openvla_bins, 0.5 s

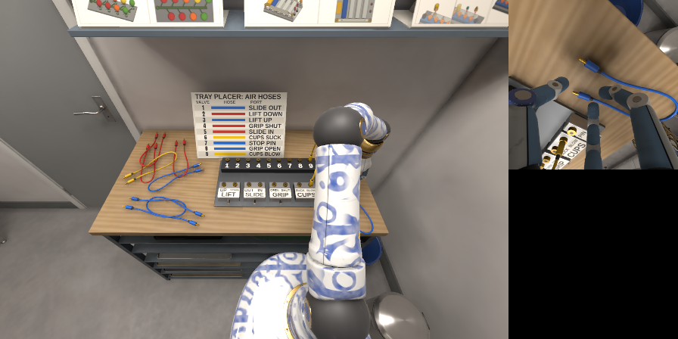R 383 34 839, 0 62 79, 8 78 -62, 39, tips 0 -47 147, 15 9 147, -15 9 147. Base. Head 0 50. Camera 733, 0 -64 -77

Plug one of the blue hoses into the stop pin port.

143 138 140 128 131 133 71 128 128 128 128 128 128 128 128 128 128 128 128 128 128
